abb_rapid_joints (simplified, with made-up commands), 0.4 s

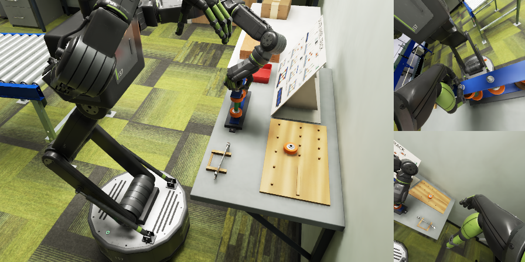R joints 125 36 -69 102 -87 110 -114, 405 -136 1282, 0 0 -100, 100 0 0, 96, tips 15 -12 123, 21 106 124, 4 106 125, -13 107 122, -28 104 102. L joints 97 23 -106 68 132 -100 -122, 459 126 948, 0 1 -100, 97 24 0, 1, tips 18 -34 106, 18 -58 108, 7 -43 65, -10 -40 58, -21 -40 53. Torso joints 400. Base. Camera 595 -816 1599, -22 71 -67, 96 27 -3
T_ROB_R: MoveAbsJ [125.4,36.4,-68.9,101.7,-87.1,110.0,-114.3], v10, fine, tool0;
T_ROB_R: g_MoveTo 96.0;
T_ROB_R: Set_thumb [15.0,-12.0,123.1];
T_ROB_R: Set_index [21.1,105.6,124.2];
T_ROB_R: Set_middle [4.0,106.2,125.3];
T_ROB_R: Set_ring [-12.5,106.7,121.6];
T_ROB_R: Set_little [-28.1,104.4,102.2];
T_ROB_L: MoveAbsJ [97.4,22.5,-106.3,68.4,132.3,-100.2,-121.7], v10, fine, tool0;
T_ROB_L: g_MoveTo 1.3;
T_ROB_L: Set_thumb [17.7,-34.1,105.7];
T_ROB_L: Set_index [18.3,-57.6,107.9];
T_ROB_L: Set_middle [6.7,-43.3,65.5];
T_ROB_L: Set_ring [-9.7,-40.4,58.4];
T_ROB_L: Set_little [-21.2,-39.7,52.6];
Set_torso [400.0];
Set_base [0.0,0.0,0.0];

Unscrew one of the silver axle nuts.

T_ROB_R: MoveAbsJ [125.3,36.5,-68.9,101.9,-87.1,109.9,-114.2], v10, fine, tool0;
T_ROB_L: MoveAbsJ [101.1,39.6,-109.8,87.0,135.9,-66.2,-78.1], v200, fine, tool0;
T_ROB_L: g_MoveTo 0.0;
T_ROB_L: Set_thumb [17.6,-37.6,104.2];
T_ROB_L: Set_index [19.3,-52.1,104.9];
T_ROB_L: Set_middle [6.7,-44.3,63.0];
T_ROB_L: Set_ring [-9.7,-41.0,57.0];
T_ROB_L: Set_little [-21.1,-40.4,51.4];
Set_torso [400.9];
Set_base [0.0,-0.1,0.0];
